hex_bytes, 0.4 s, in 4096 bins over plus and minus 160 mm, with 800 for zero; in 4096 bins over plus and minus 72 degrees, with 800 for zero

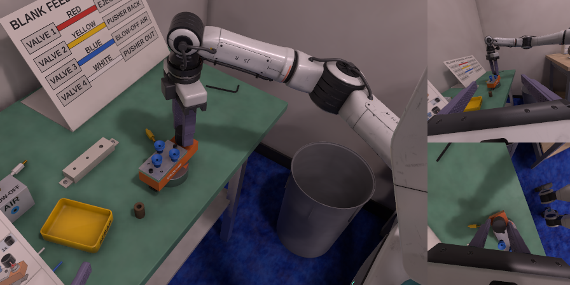R -24 659 620, 0 100 0, 40 0 -92, 47. L -79 558 219, 24 7 97, 97 3 -24, 128. Camera 1602, 5 74 67, 100 -7 0

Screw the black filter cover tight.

8028028058068082C4A1E800800800800800800000
